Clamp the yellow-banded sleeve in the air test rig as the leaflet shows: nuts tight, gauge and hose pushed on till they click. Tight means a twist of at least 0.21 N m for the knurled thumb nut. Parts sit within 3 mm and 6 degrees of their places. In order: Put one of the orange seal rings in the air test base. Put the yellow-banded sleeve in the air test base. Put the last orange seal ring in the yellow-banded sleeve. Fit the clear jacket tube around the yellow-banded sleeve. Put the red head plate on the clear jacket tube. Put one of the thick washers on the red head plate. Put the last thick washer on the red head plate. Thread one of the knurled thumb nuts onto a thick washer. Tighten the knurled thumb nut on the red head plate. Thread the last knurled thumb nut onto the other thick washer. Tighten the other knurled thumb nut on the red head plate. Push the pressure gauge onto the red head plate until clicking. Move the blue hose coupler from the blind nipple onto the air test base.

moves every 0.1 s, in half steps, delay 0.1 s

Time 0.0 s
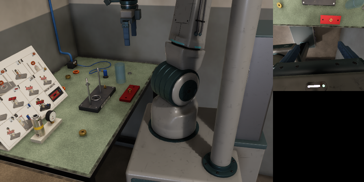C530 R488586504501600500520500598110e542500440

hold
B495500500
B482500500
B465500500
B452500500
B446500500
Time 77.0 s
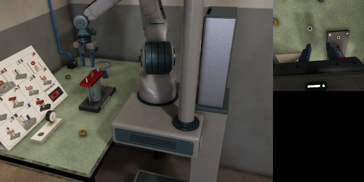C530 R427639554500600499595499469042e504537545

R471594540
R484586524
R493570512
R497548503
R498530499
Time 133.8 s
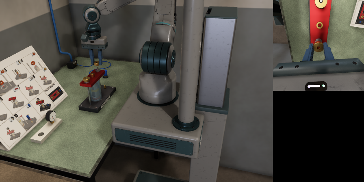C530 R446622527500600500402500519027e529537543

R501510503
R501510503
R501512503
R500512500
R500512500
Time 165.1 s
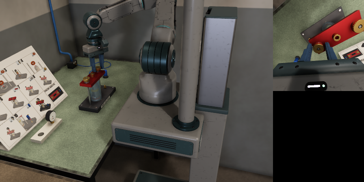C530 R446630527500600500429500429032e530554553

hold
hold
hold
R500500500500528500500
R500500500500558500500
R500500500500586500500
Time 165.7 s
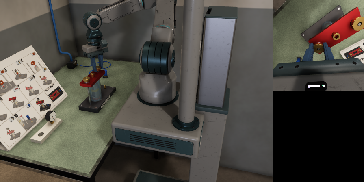C530 R446630527500600500421500438027e529553553

R500500500498602499500e495460481
R502500501498612499500
R502500501498614499500
R502500501498614499500e491454473
R504500501498616499500
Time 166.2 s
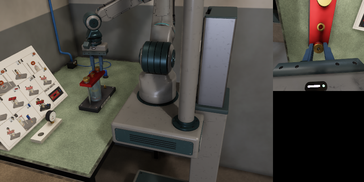C530 R446630527500600500403500523027e528542547

R504500500498616499500
R506500500499616497500
R506502500497614497500e482454465
R507502498497614497500
R507502498497614497500
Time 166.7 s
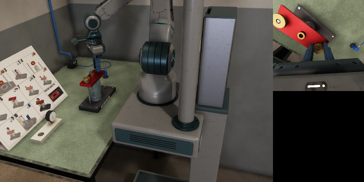C530 R445630527499600501467499594027e524529539

R507502498497616497500
R508502497496616499500
R508502497496616499500
R508502497496614499500
R509502495496614499500
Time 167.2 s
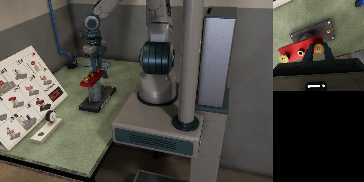C530 R445630528499600501569500572027e515515524

R507502494496614499500
R507502494494616498500
R507502494496616499500
R504502495496612499500
R504502495496596499500
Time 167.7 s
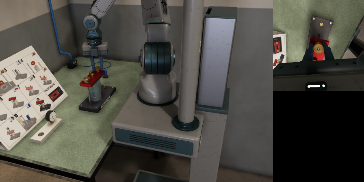C530 R446630528500600501600500491027e509509515

R504502495498578499500
R502500494498562499500
R501500496498552499500e497498497
R501500496497546501500
R501500496497544501500
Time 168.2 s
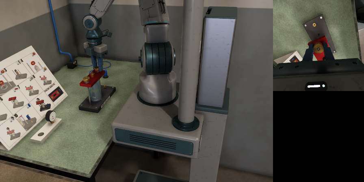C530 R446630527500600501576501435027e505507510

R501500496498544499500e498500499
R501500496498544499500e503502508
R500500496498544499500
R499500497498544499500
R499500497498544499500
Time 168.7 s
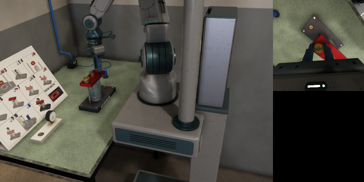C530 R446630527500600501546501411027e504506510

R499500497497544501500
R499500497497534501500
R499500497498522499500
R500500500498516499500
R500500500498514499500
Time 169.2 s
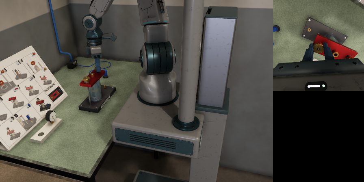C530 R446630527500600501517501402027e502505507

R500500500498514499500
R500500500500500500500
hold
hold
hold
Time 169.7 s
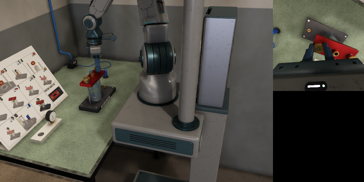C530 R446630527500600500515500401027e502505507

hold
R500500500500506500500
R500500500500512500500
R500500500500514500500
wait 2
R502500501500504500515
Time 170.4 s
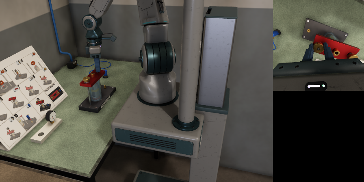C530 R446630527500600500511500401027e502505507

hold
hold
hold
hold
hold
R500488500
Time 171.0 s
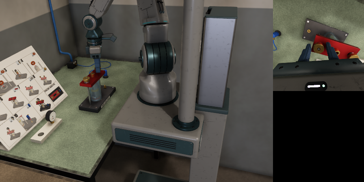C530 R447630527500600500509500400042e502505507

R498476499500498500500
R498464495500490500500
R494460487500478500500
R492468477500462500500
R489482468500446500500
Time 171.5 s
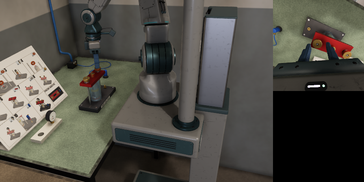C530 R446622525500600500519500402042e505503502

R486492458500428500500
R482494452500418500500e501498496
R482492448500414500500
R482490448500412500500
R483490450500412500500
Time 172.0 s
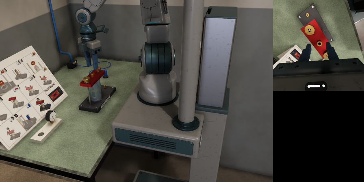C530 R442620514500600500575500434042e506502500

R483492450500414500500
R482494452500420500500
R485500457500428500500
R489516468500440500500
R494534478500454500500
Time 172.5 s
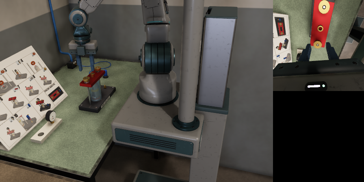C530 R438619503500600501600500498042e507504504

R495544490500468500500
R500544496498480499500
R501536498498488499500
R500524500500494500500
hold
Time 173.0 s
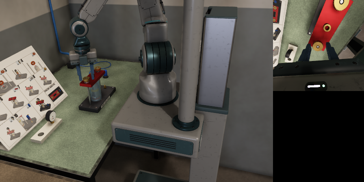C530 R437629500500600500598500520042e500509513

R500502500
hold
hold
R500500500499500502479
hold
R500500500500500500500
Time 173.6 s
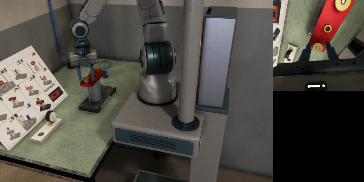C530 R437629501500600500598500521042e500509514

hold
hold
hold
hold
hold
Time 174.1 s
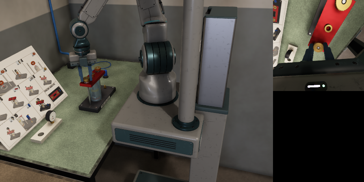C530 R437629500500600500598500521027e499509514

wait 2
R504500501500514500500
R504500501500530500500
R504500501500542500500
R500500500500490500500
hold
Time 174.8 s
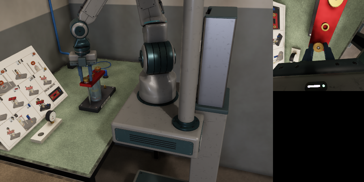C530 R437629500500600500600500504028e499508511

hold
hold
hold
R501500503500506500500
R501500503500514500500
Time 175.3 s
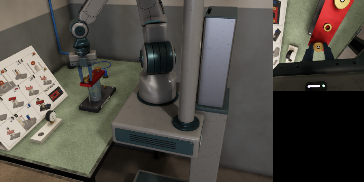C530 R437629500500600500599500517027e499509513

hold
hold
hold
R501500503500504500516
hold
hold
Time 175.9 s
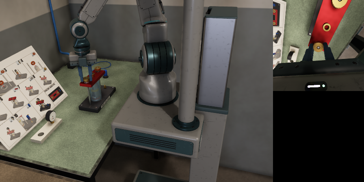C530 R437629500500600500599500513043e499509513

hold
hold
hold
R500488500
R499474497
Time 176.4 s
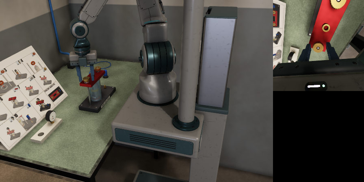C530 R437629501500600500599500511043e499509513

R493454495502496501500
R485446488500488500500
R472458478500476500500
R458484466500462500524
R440512451500446500500
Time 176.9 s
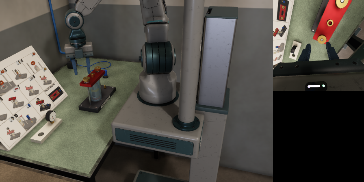C530 R433619497500600500597500522043e503506509

R427528439500436500500
R416538430500426500500
R412540429500422500500
R415538432500424500500
R424536438499432502500
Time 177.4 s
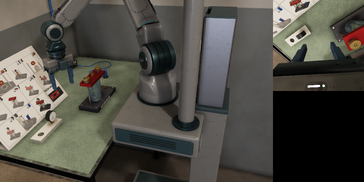C530 R414627481500600500567500574067e481518519

R437536447501444503500
R450540459501454503500
R468548472500470500500
R482552484500484500500
R493544495
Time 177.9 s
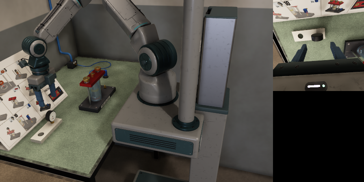C530 R401638470501600500533500595067e460533520

R498528499499498502500
R502512501
R502504501
hold
hold
R500508500
